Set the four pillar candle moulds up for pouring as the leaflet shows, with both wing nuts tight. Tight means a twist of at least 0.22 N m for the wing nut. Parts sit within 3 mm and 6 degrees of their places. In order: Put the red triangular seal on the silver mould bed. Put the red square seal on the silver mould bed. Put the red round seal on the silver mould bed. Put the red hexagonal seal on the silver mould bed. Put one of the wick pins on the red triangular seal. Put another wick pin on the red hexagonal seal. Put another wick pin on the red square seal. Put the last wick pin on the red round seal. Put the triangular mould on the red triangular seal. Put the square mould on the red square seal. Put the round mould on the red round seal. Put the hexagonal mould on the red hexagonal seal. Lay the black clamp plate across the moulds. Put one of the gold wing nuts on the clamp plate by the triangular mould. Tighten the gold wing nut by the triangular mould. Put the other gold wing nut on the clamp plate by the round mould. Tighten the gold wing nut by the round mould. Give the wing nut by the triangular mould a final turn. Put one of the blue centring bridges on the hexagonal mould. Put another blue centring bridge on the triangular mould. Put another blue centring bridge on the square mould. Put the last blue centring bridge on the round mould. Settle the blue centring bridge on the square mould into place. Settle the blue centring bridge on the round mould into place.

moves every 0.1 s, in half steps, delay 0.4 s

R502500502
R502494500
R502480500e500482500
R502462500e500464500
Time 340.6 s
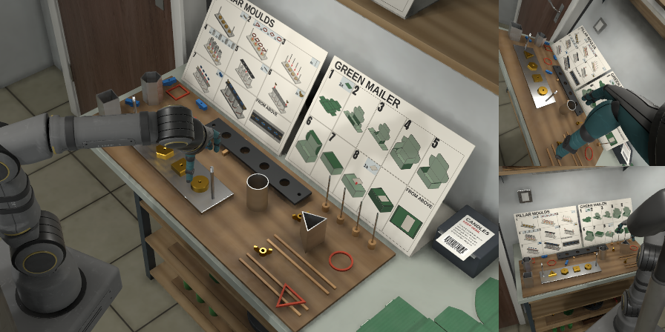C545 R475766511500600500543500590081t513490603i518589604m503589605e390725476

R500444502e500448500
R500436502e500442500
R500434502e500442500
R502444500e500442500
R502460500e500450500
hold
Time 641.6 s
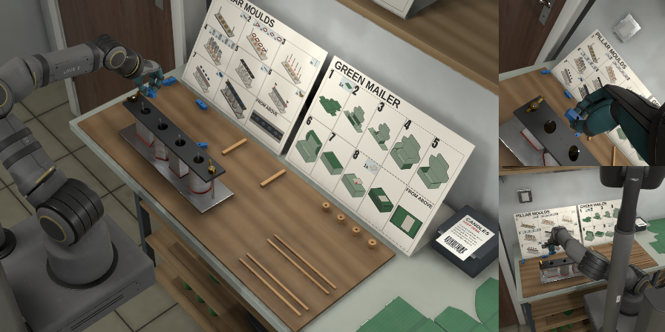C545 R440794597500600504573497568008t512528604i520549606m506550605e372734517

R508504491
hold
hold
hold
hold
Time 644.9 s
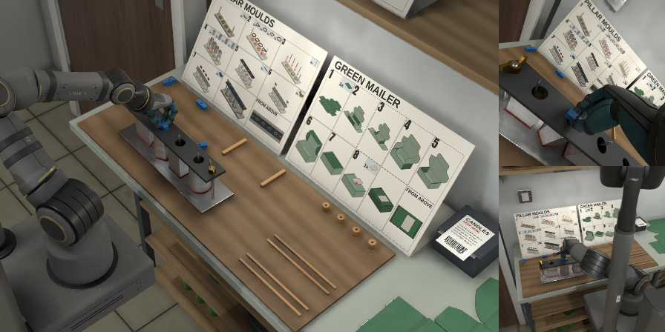C545 R446809588500600506580496560007t513529605i520549606m506549605e374733518

hold
hold
Rt500505499i500498500
Rt500502500i500499500m500499500
Rt500499500i500501500m500501500
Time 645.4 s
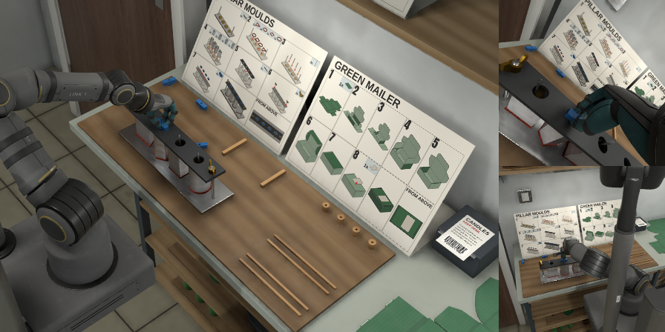C545 R446809588500600506580496560006t513530604i520548605m506549605e374733518

Rm500502500
Rt500498500i500502500m500503500
Rt500496500i500505500m500504500
Rt500493500i500508500m500507500
Rt500493500
Ri500505500
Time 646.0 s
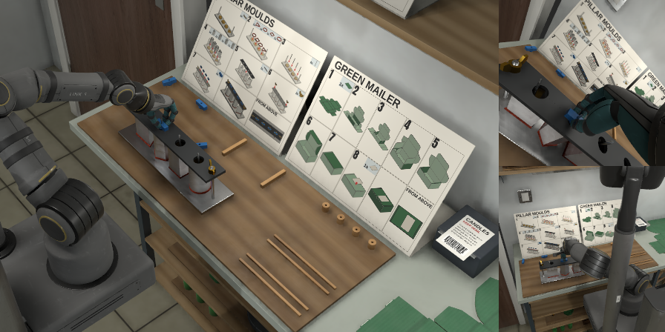C545 R446809588500600507580496560009t512529604i520549605m506550605e374733518

Rm500502501
hold
R502498500
R502496500
R502490500
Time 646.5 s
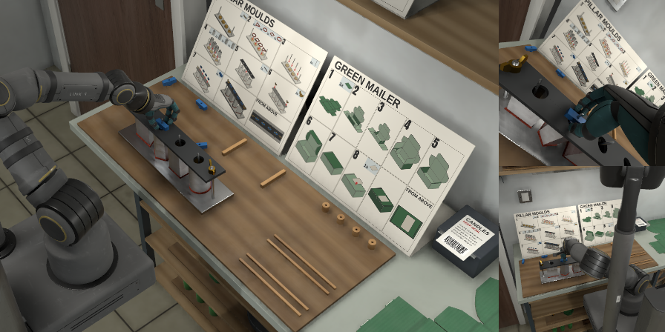C545 R446809588500600507580496560024t512521604i520558605m506558605e374733518

R502484498
R502476498
R502470498
R502468498
R502466498
R502468500e491504494
R504470501e490504496
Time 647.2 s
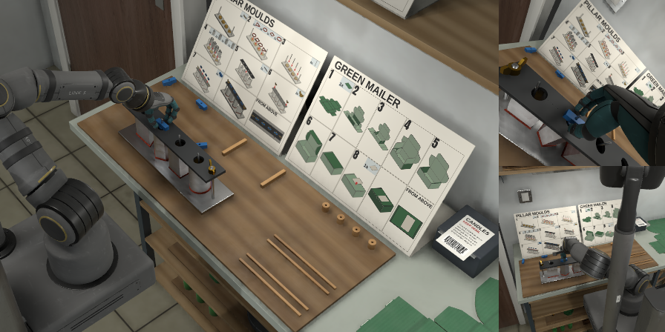C545 R446806588500600507580496560024t512521604i520558605m506558606e373733517

R502480500
R502488498
hold
hold
hold
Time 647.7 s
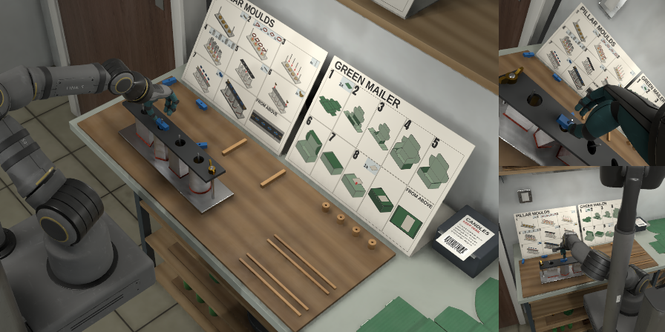C545 R446800588500600507580496560024t512521604i520558605m506558606e372733516

B500501500
B500507500
B500518500
B500530500
B500541500
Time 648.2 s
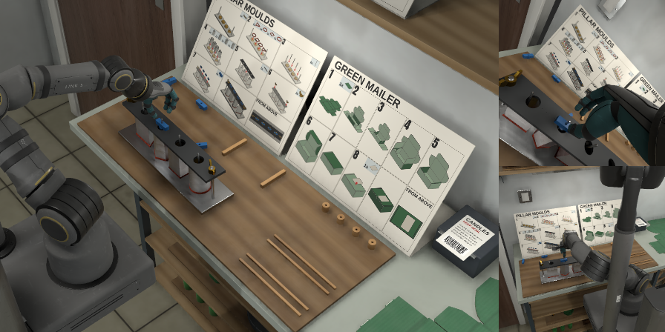C545 R446799588500600507580496560024t512521604i520558605m506558606e372733516

B500550500
B499557501
B499562501
B500565500
B500566500
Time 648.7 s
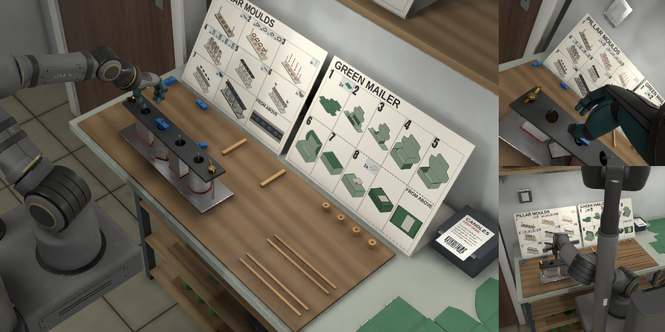C545 R435799601500600507580496560024t512521604i520558605m506558606e360733529

B500564500
B500560500
B500554500
B499545500
B499535500
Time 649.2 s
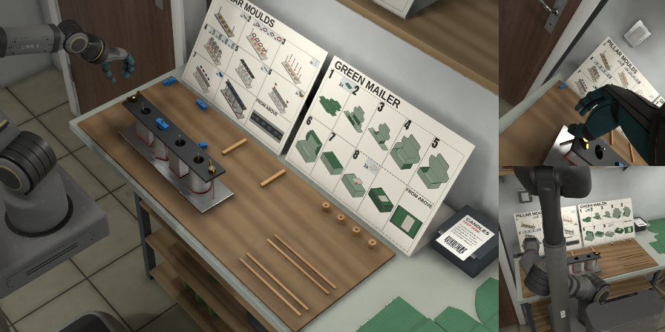C545 R412799627500600506580496560024t512521604i520558605m506558606e338733554

B500524500
B500512500
hold
hold
hold
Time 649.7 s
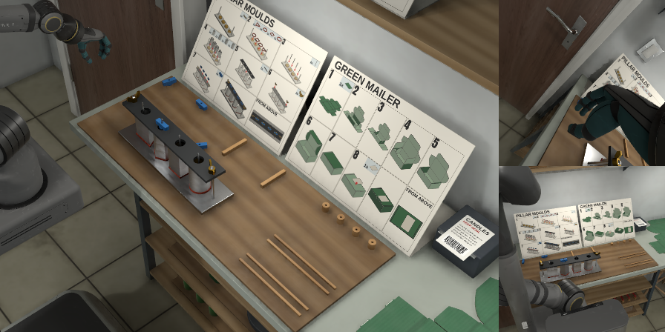C545 R397799644501600506580496560024t512521604i520558605m506558606e323733571

hold
R519512507500488500500
R540524513498476502500
R563540521498458502500
R576546529496444501500
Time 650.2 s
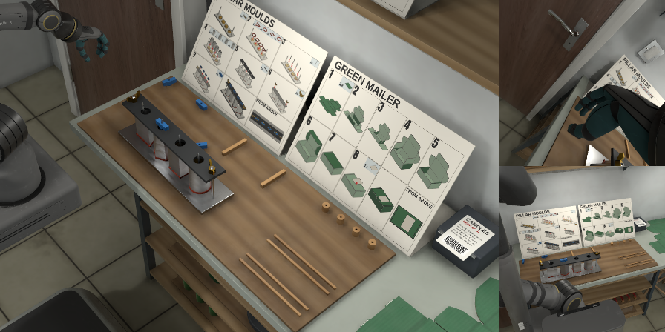C545 R397799644500600507580496560024t512521604i520558605m506558606e322733571

R580544531498434500500
R582536534500428498500e659478534
R582532532502424498500e617518556
R580536531502422498500e582556582
R580542531502420498500e572582595
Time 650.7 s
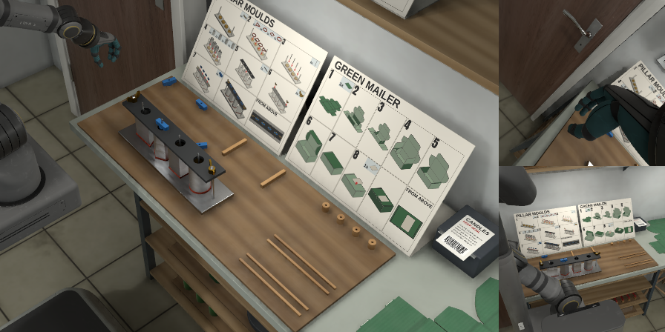C545 R408808648498600502561499579024t512521604i520558605m506558606e346722577

R580546533502418498500e574600595
R580548531500418498500e585614585
R582550530500420498500e595628574
R582554530500422498500e609636554
R581556527500428498500e623632528
